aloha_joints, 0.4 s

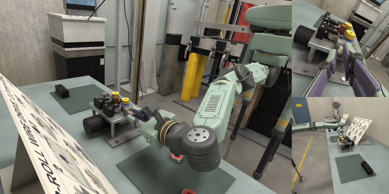R joints 0 98 -132 30 -119 111 83, 914 -98 97, -5 -97 -23, -91 -5 42, 13. Torso joints 618. Base. Camera 1205 274 390, -60 -68 -43, -78 63 9
[-0.007, 1.714, -2.304, 0.516, -2.079, 1.940, 1.447, 0.11, 0.618, 0.000, 0.000, 0.000]

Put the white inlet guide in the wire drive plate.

[0.022, 1.720, -2.304, 0.534, -2.080, 1.924, 1.448, 0.00, 0.618, 0.000, 0.000, 0.000]
